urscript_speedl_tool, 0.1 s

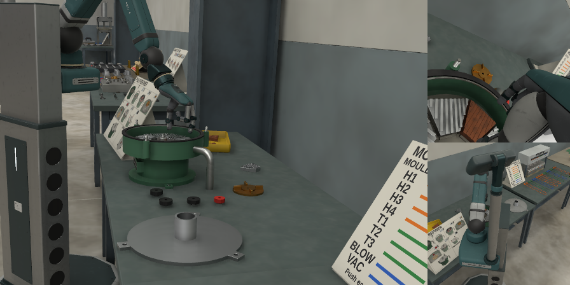R -93 308 1521, -3 100 -6, 87 0 -49, 41, tips 15 8 125, 15 85 125, 6 43 74. Base. Camera 482, 1 23 97, 100 -4 0

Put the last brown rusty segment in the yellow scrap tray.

speedl(in_tool([0.015, -0.006, 0.079, 0.00, 0.00, 0.00]), a=5)
rq_move(145)
set_thumb([0.000, 0.000, 0.000])
set_index([0.000, 0.000, 0.000])
set_middle([0.000, 0.000, 0.000])
set_base([0.000, 0.000, 0.00])
